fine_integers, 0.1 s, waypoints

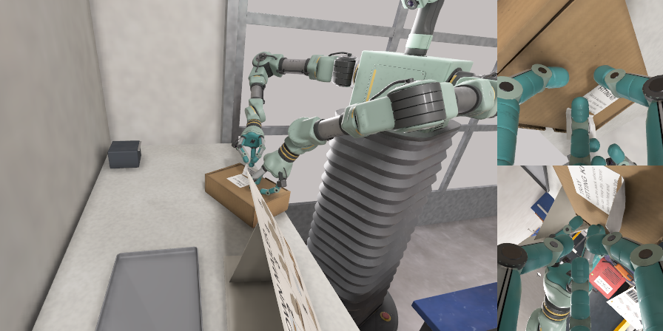R 448 -247 137, 57 69 -45, -82 48 -31, 15, tips 0 -16 146, 14 8 146, -14 8 146. L 486 -151 95, 24 -44 -87, 97 2 25, 28, tips 0 23 146, 18 -10 145, -20 -11 147. Base. Camera 1003 422 549, -57 -69 -44, -80 60 8
44799,-24742,13710,-11863,16702,3282,1531,0,-1564,14612,1359,763,14607,-1362,788,14632,48646,-15070,9528,18939,18266,-1927,2825,0,2315,14621,1756,-1026,14532,-1982,-1143,14656,0,0,0

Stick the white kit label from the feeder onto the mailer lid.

44806,-24686,13613,-11855,16698,3286,1546,0,-1529,14614,1458,863,14707,-1360,736,14638,48686,-15094,9391,19016,18226,-1998,3284,0,2366,14603,2282,-1271,14738,-2046,-1108,14614,-9,9,-3
